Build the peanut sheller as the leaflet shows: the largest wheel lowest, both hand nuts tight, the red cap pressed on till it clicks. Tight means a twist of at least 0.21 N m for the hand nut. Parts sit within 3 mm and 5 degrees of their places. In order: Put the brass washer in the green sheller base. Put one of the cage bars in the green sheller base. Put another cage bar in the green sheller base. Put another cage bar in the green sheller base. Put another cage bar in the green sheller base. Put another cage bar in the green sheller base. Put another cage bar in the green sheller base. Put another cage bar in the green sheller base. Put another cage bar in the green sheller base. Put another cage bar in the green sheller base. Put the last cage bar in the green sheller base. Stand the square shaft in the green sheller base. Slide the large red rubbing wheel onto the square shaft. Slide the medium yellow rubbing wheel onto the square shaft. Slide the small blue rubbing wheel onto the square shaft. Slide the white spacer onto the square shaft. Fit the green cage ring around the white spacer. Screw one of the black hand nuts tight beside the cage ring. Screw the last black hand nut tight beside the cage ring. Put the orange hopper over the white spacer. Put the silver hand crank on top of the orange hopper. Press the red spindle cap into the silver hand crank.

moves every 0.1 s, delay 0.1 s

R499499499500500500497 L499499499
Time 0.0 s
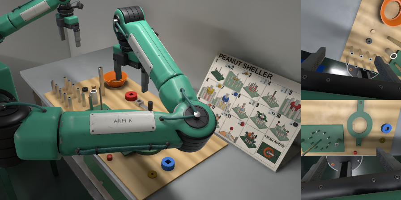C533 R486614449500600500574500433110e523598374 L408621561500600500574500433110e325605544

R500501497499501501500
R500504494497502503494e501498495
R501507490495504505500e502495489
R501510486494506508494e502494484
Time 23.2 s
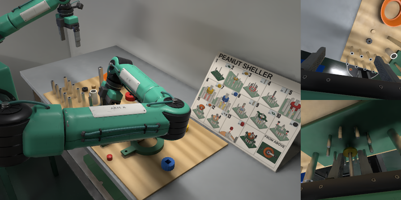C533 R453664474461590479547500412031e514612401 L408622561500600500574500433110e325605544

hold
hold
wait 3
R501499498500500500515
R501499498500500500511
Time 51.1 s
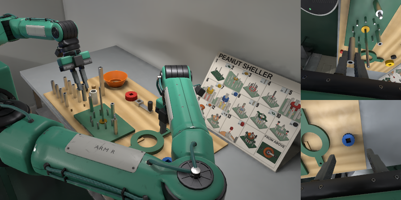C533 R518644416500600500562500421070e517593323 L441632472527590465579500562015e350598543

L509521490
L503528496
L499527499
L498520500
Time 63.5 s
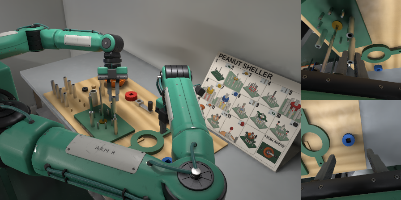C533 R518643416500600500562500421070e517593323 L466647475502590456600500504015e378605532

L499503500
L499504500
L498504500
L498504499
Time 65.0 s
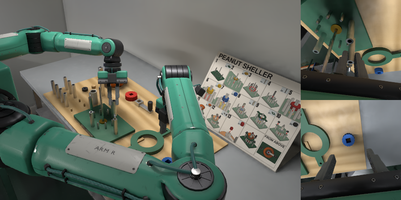C533 R518644416500600500562500421070e517593323 L466651475502590456600500504015e378607532

L499502501
hold
L498501500
L498501500
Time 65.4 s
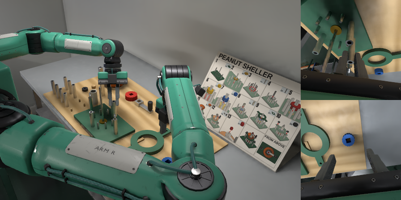C533 R518644416500600500562500421070e517593323 L466652475502590456600500504015e378608532

L498502500
L499503500
L499505500
L499505500
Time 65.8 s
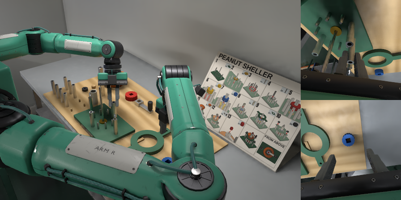C533 R518644416500600500562500421070e517593323 L466653475502590456600500504015e378608532

L499505499
L499504499
L498505499
L498505500
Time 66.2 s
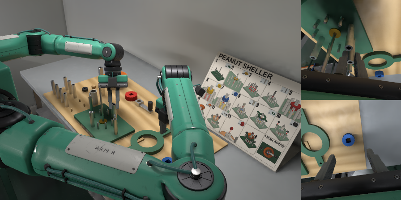C533 R518644416500600500562500421070e517593323 L466656475502590456600500504015e378610532

L499504500
L499502500
hold
hold
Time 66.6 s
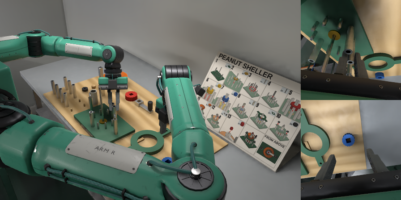C533 R518644416500600500562500421070e517593323 L466658475502590456600500504015e378611532

L499499500
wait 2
L499499500500500500514
L499499500500500500510
hold
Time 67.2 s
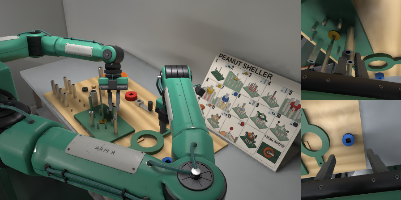C533 R518644416500600500562500421070e517593323 L466658475502590456600500504026e378611532

hold
L498498499
L498491500
L498481501
L498470501e502483502
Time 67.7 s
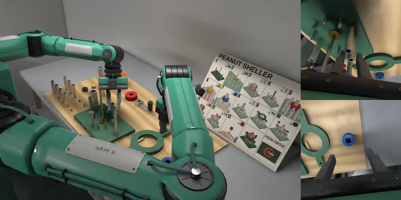C533 R518644416500600500562500421070e517593323 L466657475502590456600500504025e378610532

L498464501
L498460501
L498459501
L496460502
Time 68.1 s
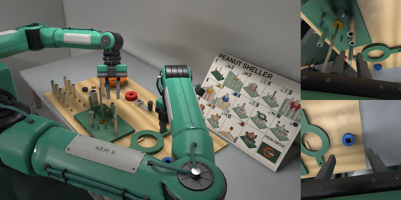C533 R518643416500600500562500421070e517593323 L466645475502590456600500504025e378603533

L493465504
L484477508e490487506
L475489513500500500505
L467497516
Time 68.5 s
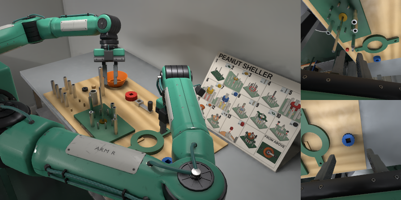C533 R518644416500600500562500421070e517594323 L463628477502590456600500504025e376595534

L463501517
L463506517
L464507518
L464508520
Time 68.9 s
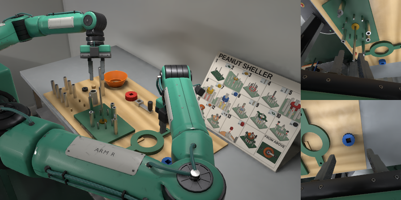C533 R518643416500600500562500421070e517594323 L449629485502590456600499504030e361597540

L463507521e461504508
L462506520
L463506519
L463508520
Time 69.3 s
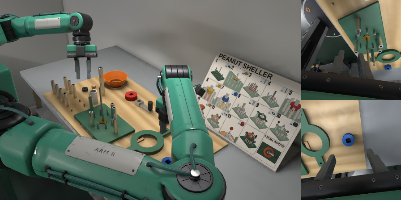C533 R518643416500600500562500421070e517594323 L434632493502590456600499504030e344599544

L463508521500500501504
L463507520
L464508518
L470514514e467502497
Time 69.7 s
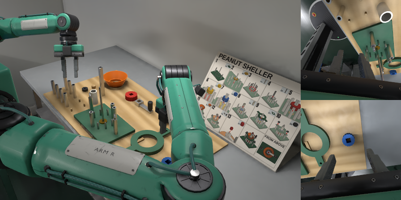C533 R518643416500600500562500421070e517594323 L418636502502590456600500504034e327601544

L478521510
L488529506
L495535502500500500503
L497531500
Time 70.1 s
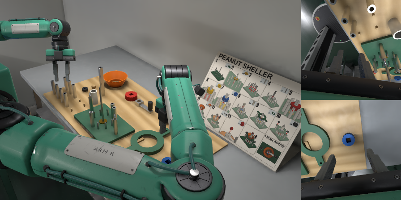C533 R518643416500600500562500421070e517594323 L409645507502590456600500504034e316604543

L498522499500500500496
L499514498
L501509499
L501507500
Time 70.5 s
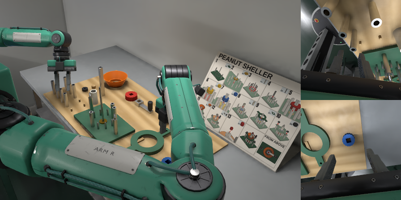C533 R518643416500600500562500421070e517594323 L408655507501590456600500504033e315608542

L500506501
L499506500
L499506499500500500496
L499506499
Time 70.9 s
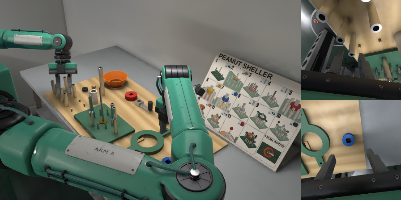C533 R518643416500600500562500421070e517594323 L409659507501590456600500504033e315609542

L500505500
L500504500
L499503500
L499504500
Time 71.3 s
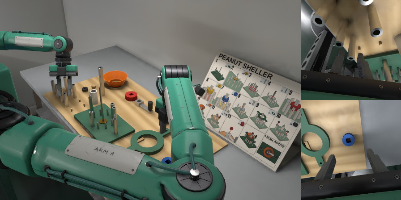C533 R518643416500600500562500421070e517594323 L409661507501590456600501504029e315611542

L498503500500500499503
L499502499
L499500499500500500496
hold
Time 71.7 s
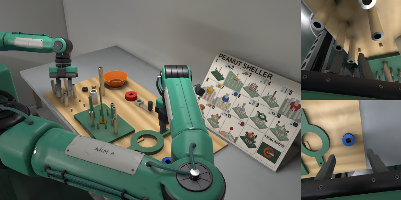C533 R518643416500600500562500421070e517594323 L409663507502590456600500504032e315611542

L499499500
L499499500500500500496
hold
L499499500500500500496
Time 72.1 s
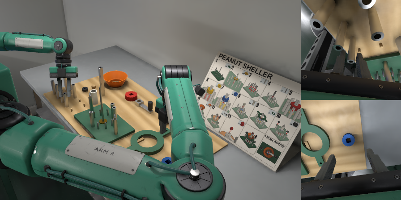C533 R518643416500600500562500421070e517594323 L409663507501590456600500504024e315611542

hold
L499499499500500500496
hold
L499499499500500500496
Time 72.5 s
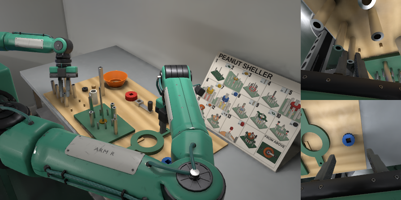C533 R518643416500600500562500421070e517594323 L409663507501590456600500504016e315611542

hold
L499500500500500500496
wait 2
L499492500
L499482500
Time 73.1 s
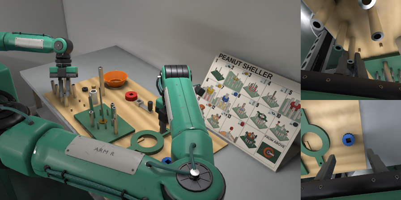C533 R518643416500600500562500421070e517594323 L409663507501590456600500504015e315611542

L499471500
L499464499e502484503
L498461498
L498460497
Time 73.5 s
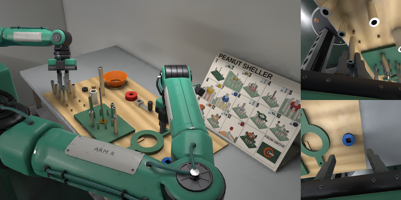C533 R518643416500600500562500421070e517594323 L409652508502590456600500504015e315607543

L500462496
L503466494
L510475488
L517484482
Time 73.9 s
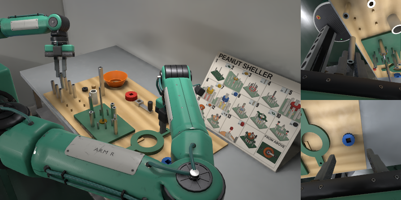C533 R518643416500600500562500421070e517594323 L409636506501590456600500504015e317601544

L523494478
L527499476
L529500474e536498501
L528499472
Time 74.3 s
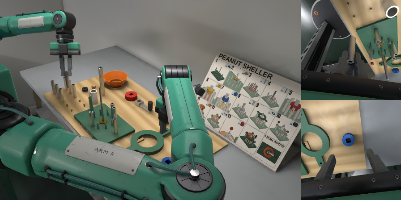C533 R518643416500600500562500421070e517594323 L419632497501590456600501504015e329600545

L527499471
L526500471
L526499472500500499500
L525499473
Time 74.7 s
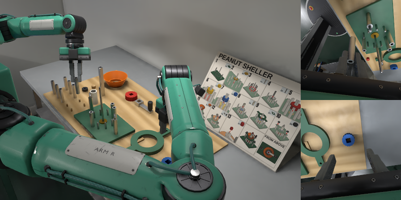C533 R518644416500600500562500421070e517594323 L431632485501590456600501504015e345599544

L522503476
L517509481
L510520488
L504528495
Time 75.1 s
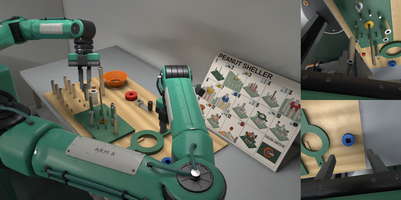C533 R518644416500600500562500421070e517594323 L441634475501590456600501503015e358600541

L501527498
L499520500
L498512500e498503500
L498506499
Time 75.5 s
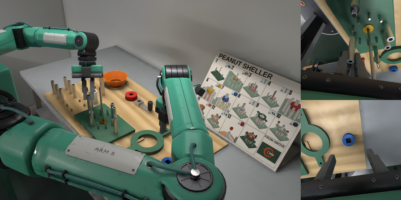C533 R518643416500600500562500421070e517594323 L443645473501590456600500504015e359606540

L498503499
L497504500
L498504500
L498504500
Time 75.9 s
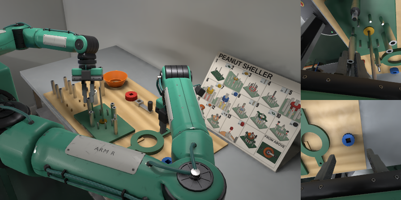C533 R518644416500600500562500421070e517594323 L442648473501590456600500504015e359606540

L499503500
L499503500
L499502500
hold
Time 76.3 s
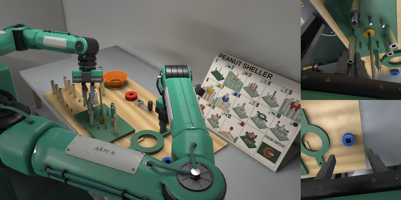C533 R518644416500600500562500421070e517594323 L442650473501590456600500504015e359607540

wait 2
L498500500
L498501500
L498501500
L499501500
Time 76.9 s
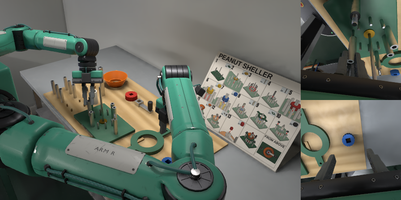C533 R518644416500600500562500421070e517594323 L442650473502590456600500504015e358608540

L499501500
L498501500
L498501500
L498501500
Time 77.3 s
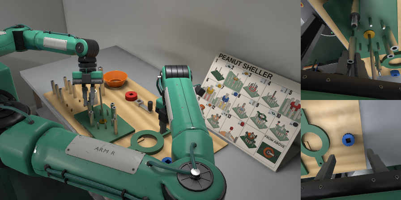C533 R518644416500600500562500421070e517594323 L442651474501590456600500504015e358608540

L498502501
L499502501
L499503500
L499504500
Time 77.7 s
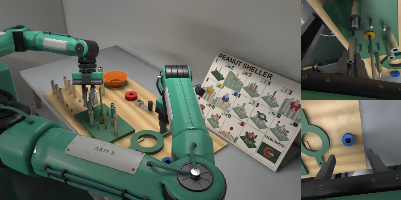C533 R518644416500600500562500421070e517594323 L442652474502590456600500504015e358609540

L499505500
L499505500
L499505500
L499504500
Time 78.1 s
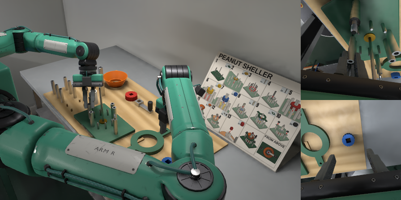C533 R518644416500600500562500421070e517594323 L442654474501590456600500504015e358610540

L500504501
L500504501
L499504501
L499504500
